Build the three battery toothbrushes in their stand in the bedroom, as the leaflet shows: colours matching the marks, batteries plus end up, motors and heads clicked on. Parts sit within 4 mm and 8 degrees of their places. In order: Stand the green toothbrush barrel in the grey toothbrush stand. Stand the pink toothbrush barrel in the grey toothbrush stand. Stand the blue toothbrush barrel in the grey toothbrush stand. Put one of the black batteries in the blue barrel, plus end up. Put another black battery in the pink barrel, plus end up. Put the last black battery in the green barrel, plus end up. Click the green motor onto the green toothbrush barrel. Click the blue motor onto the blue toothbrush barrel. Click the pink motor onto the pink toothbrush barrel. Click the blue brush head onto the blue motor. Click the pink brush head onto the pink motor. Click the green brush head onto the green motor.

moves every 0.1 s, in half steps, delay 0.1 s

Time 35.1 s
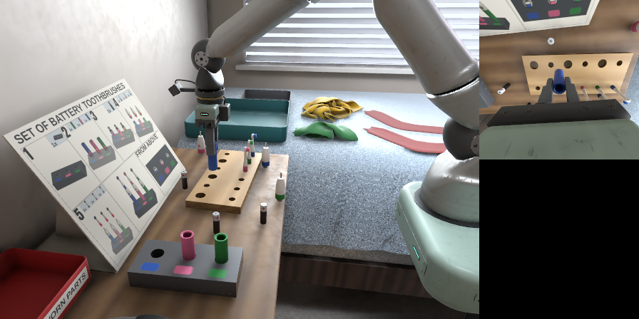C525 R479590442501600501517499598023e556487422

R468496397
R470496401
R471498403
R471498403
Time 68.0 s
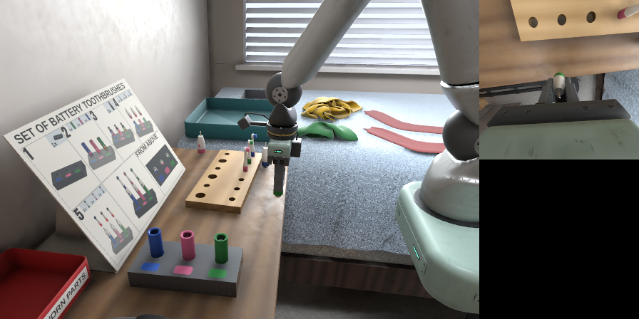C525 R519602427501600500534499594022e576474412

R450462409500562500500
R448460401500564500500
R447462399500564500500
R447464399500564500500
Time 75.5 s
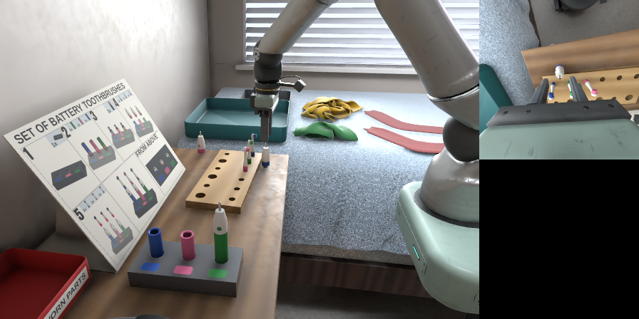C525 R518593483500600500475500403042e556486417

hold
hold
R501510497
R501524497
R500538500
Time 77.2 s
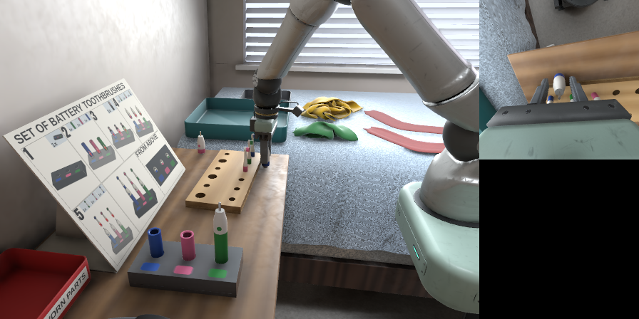C525 R518610482500600500475500403031e549492421

R500500500500500500469
hold
hold
hold
R500488500
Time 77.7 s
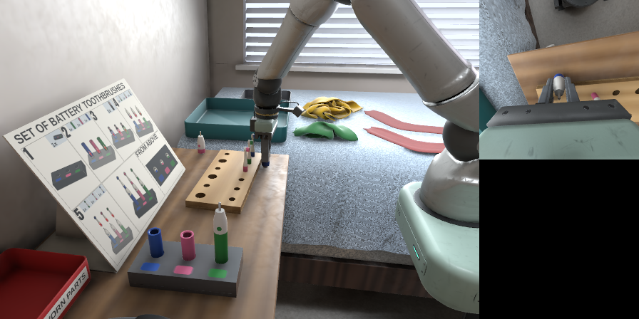C525 R518610482500600500475500403022e549492421

R500474500
R500458500
R497442499
R496422497
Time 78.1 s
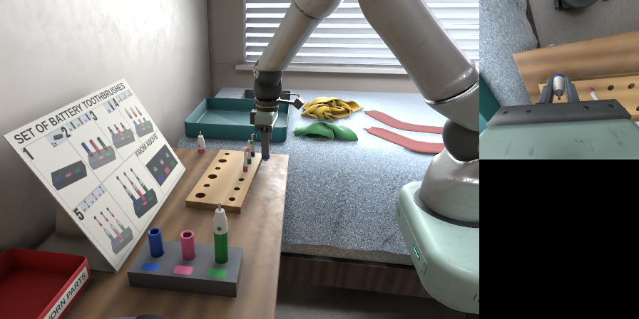C525 R518601482500600500475500403022e553488418

R492408488
R478406466500494500500
R465414444500484500500
R455440420499468498500
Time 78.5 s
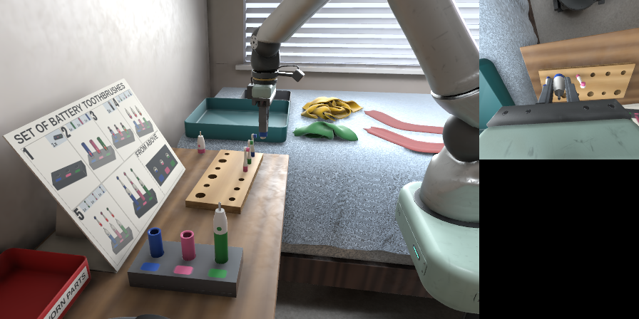C525 R513579473499600500484500401022e563481411

R449464403499454498500
R441486397500448500500
R441500397498448501500
R441506397498448501500
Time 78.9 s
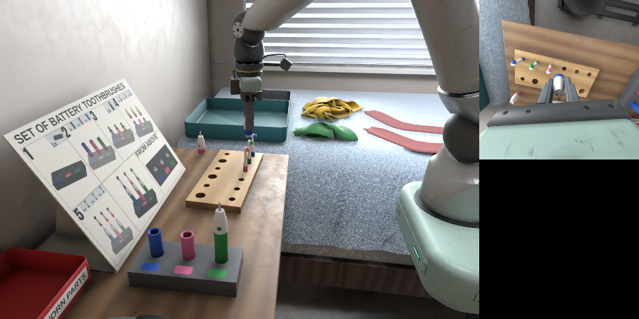C525 R502577453500600500518500402022e567478404

R443504396500448500500
R443504396500448500500
R444506398498448501500
R443506396498448501500
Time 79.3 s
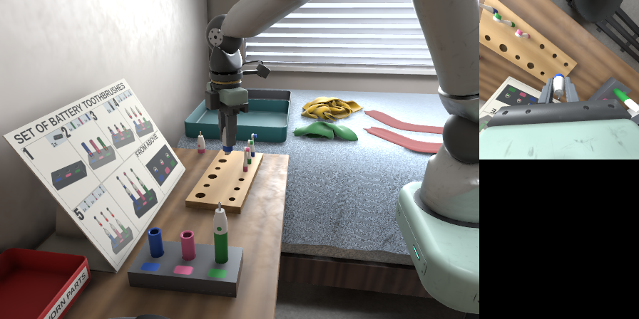C525 R488578427500600499560499420022e565480398

R444506394500450500500
R441506393500450500500
R440506394498448501500
R441510396498448501500
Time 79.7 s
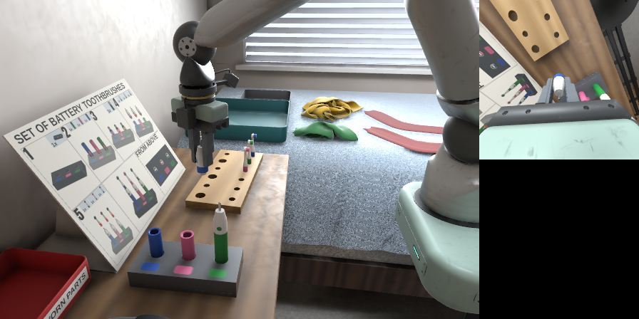C525 R476579406501600499584499445022e559485391

R443512401500448500500
R449512407500448500500
R456514417498450501500
R464514433498450501500
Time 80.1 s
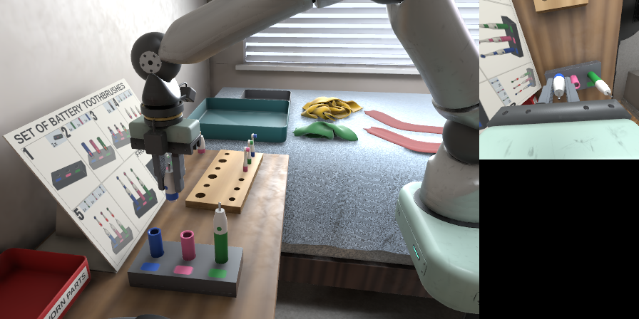C525 R464582383501600499599499487022e551493386

R471516452500450500500
R481518471500456500500
R490518485498466501500
R497516495498478501500
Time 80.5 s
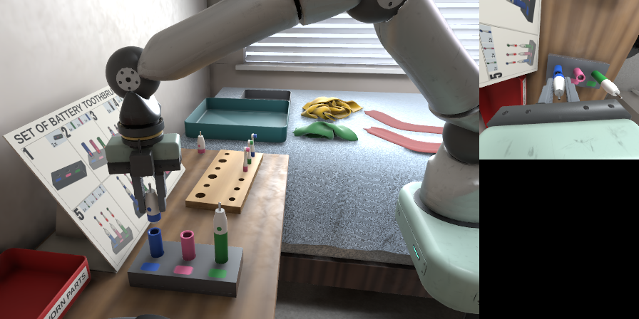C525 R461586377501600499599499517022e546497385

R500512500500488500500
R498508501500494500500
R498504501
hold
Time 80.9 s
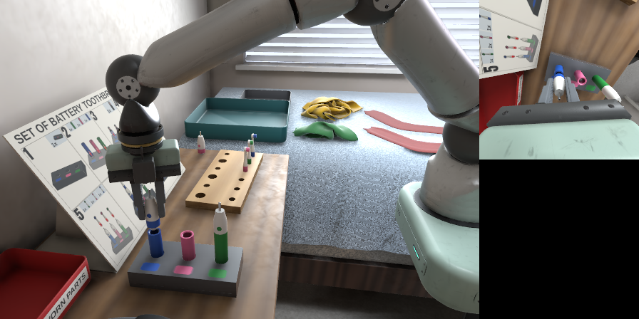C525 R460588377501600499598499521022e545498385

hold
R498504501
R498508501
R499512503
R501512502
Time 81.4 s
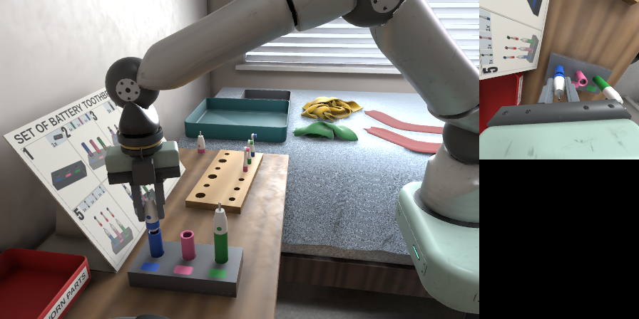C525 R460589377501600499598499521022e545499385

R500512500
R499512498
R500510500
R500508500
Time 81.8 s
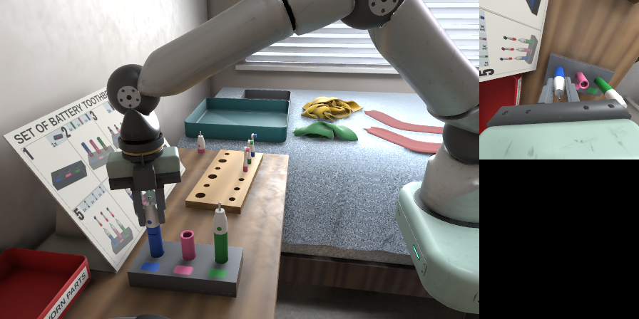C525 R460591378501600499598499521022e544499385

R498508501
hold
R500502500
R500498500501500502500
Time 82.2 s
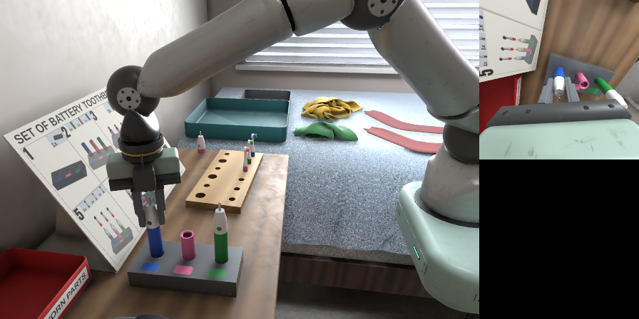C525 R460591378501600499598499521022e544500385

R500494500
R498490501
hold
R501496502
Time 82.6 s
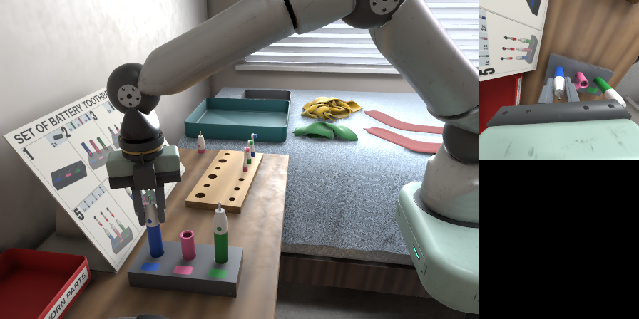C525 R460590378501600499598499521022e545499385

hold
hold
R498498501
hold
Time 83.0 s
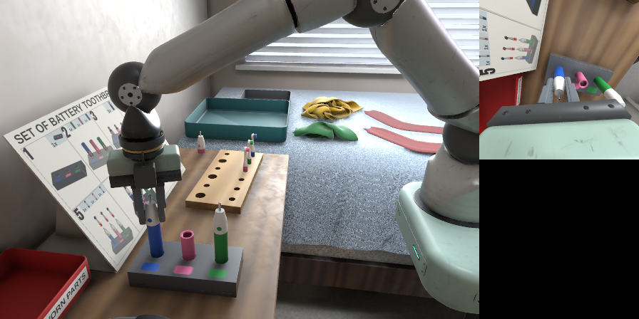C525 R460590378501600499598499521022e545499385

hold
R500504500
R500508500
R500508500
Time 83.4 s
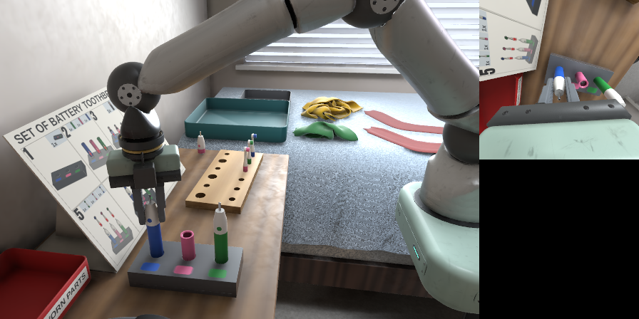C525 R460591378501600499598499521022e545499385

R500504500500500500520
hold
hold
hold
hold
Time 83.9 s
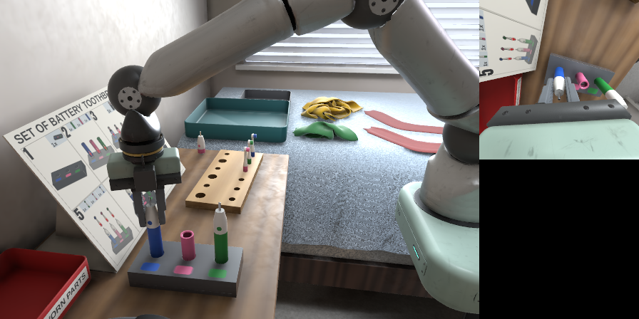C525 R460591378501600499598499521022e545499385

hold
hold
hold
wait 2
R500490500
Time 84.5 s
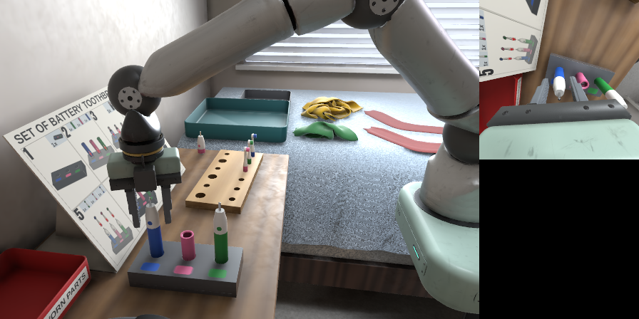C525 R460591378501600499598499521042e545499385

R501476502
R502460513
R502448526
R504450552
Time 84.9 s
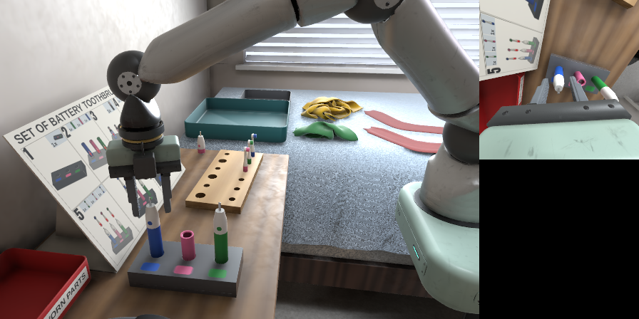C525 R460583381501600499598500521042e547496387

R504458579
R505476598
R506490605
R505502607
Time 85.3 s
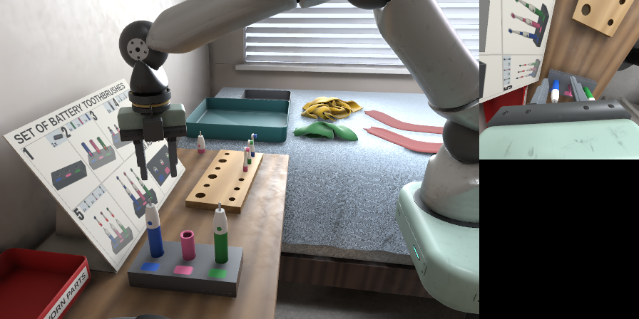C525 R461577401501600499598500521042e548493395

R506508609
R508512610
R510512609
R509510607
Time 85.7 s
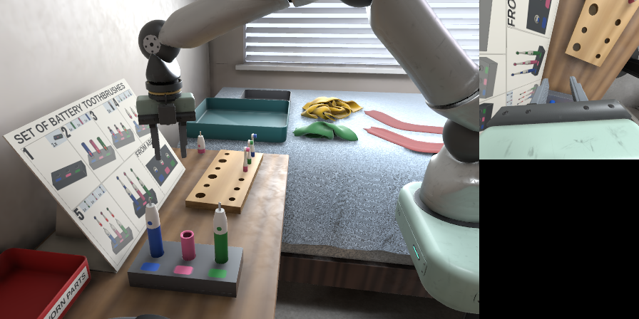C525 R463579425501600499598499521042e547493406

R509510607
R509512607
R508512610
R508510610
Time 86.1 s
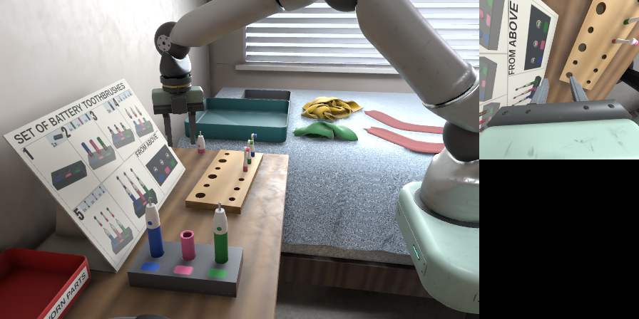C525 R464581449501600499598499521042e545496417

R509510607
R511508606
R511508606
R508508606
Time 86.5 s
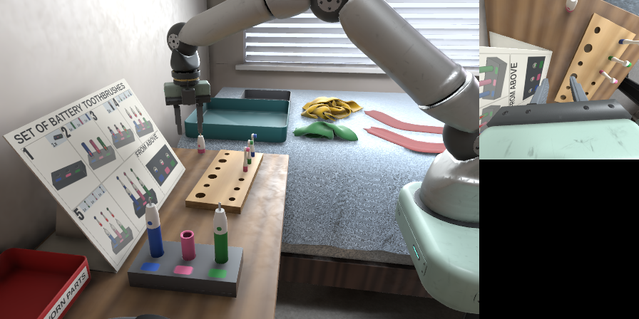C525 R466583473501600499598499521042e542502429

R506512605
R507516602
R508520597
R507520580
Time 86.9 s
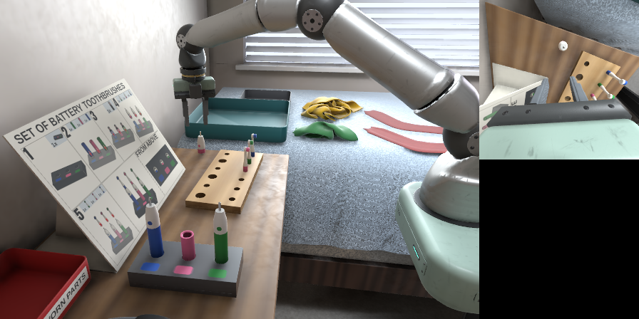C525 R468587495501600499598499521042e540512443

R505522563
R503520541
R502520526
R501516511
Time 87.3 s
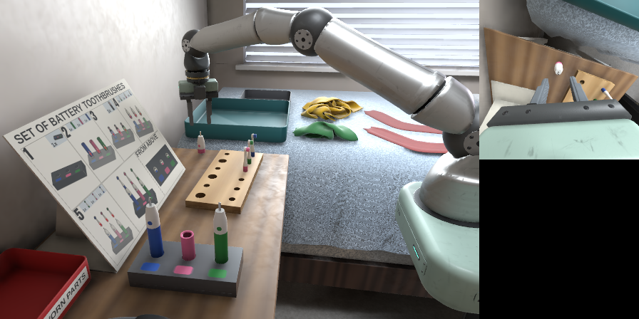C525 R468591506501600499598499521042e539520450

R499514503
R498508501
R500506500
hold
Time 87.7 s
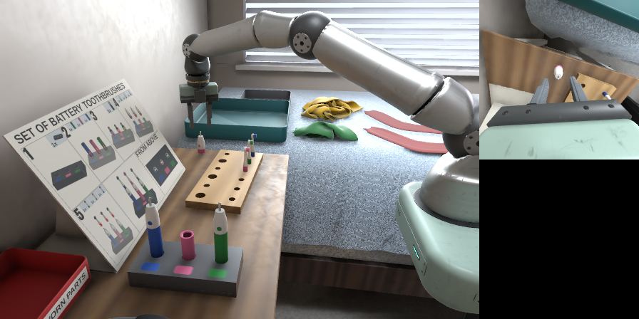C525 R468594506501600499598499521042e539521450

hold
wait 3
R499500498
hold
hold
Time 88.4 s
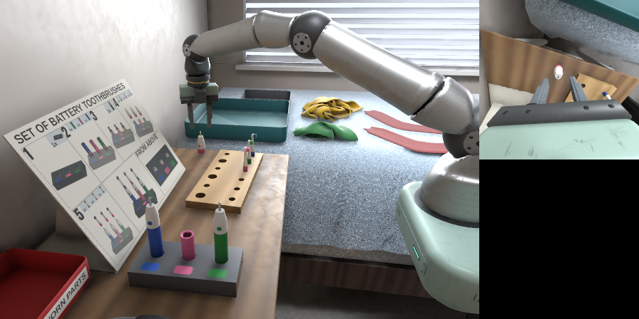C525 R468593506501600499598499521042e539521450

hold
R500510500
R497522499
R497536499
R497544499
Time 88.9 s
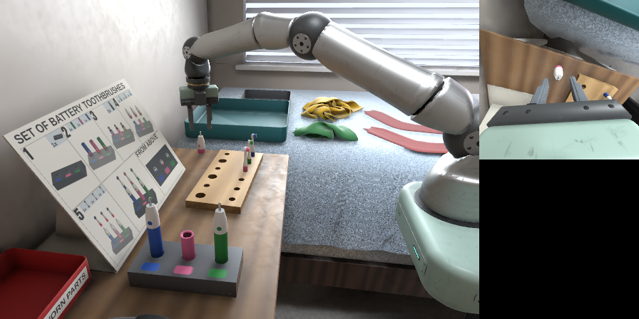C525 R468597506501600499598499521042e538522450

R500548500
R500544500
R500534500
R498524501
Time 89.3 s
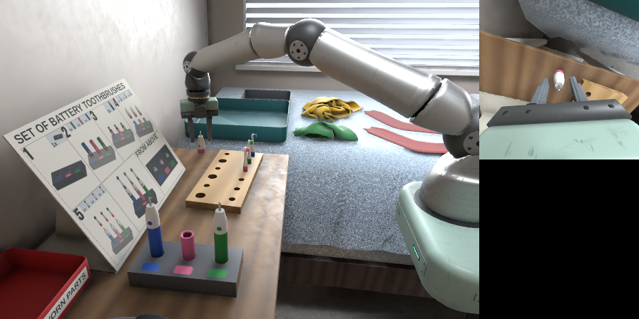C525 R468606506501600499598499521042e536526451

R498514501
R500508500
hold
hold
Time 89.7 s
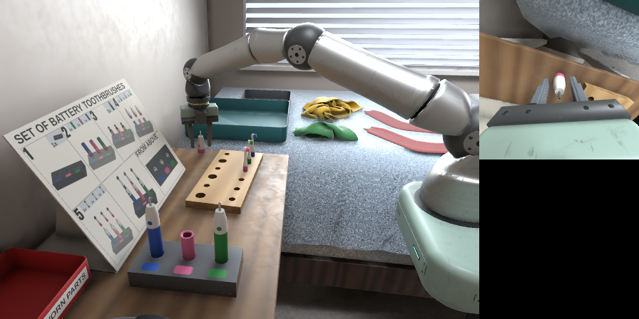C525 R468610506501600499598499521042e536527451

hold
R500500500500500500460
R500500500500500500460
R500500500500500500475
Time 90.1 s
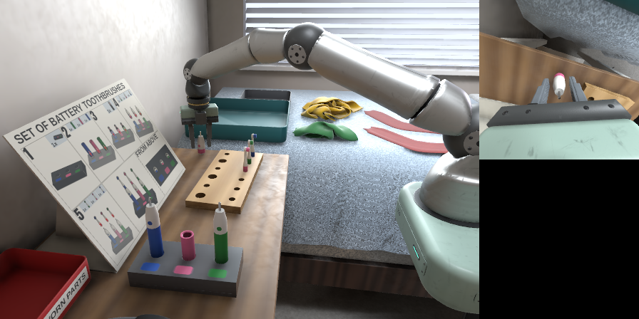C525 R468610506501600499598499521022e536527451

hold
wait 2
R499488498
R501478493
R502474472
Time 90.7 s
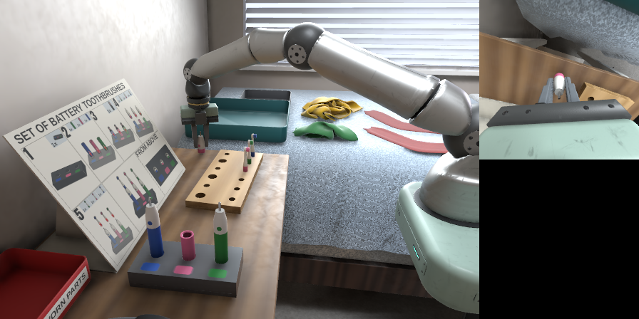C525 R468608505501600499598499521022e537525450

R503478449500498500500
R504474424500496500500
R507474407500494500500
R507476398502492499500
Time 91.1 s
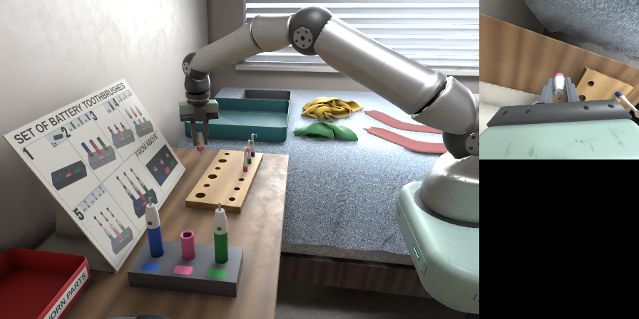C525 R469602489500600500597500524022e539512440

R507480394499492498500e511446429
R504482393499494498500
R505482394499494498500
R503480395500492500500
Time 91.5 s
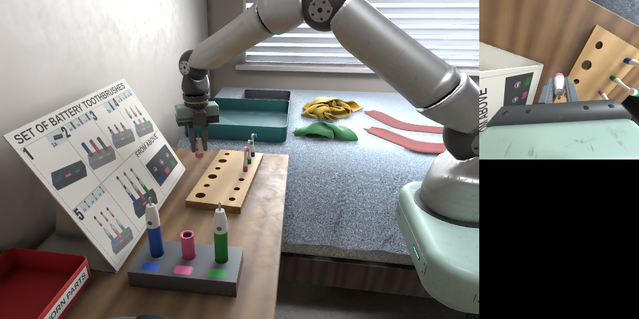C525 R470598466501600500596499529022e542501425

R502478394500492500500
R501478396499494498500
R502480398499494498500
R504482397500492500500
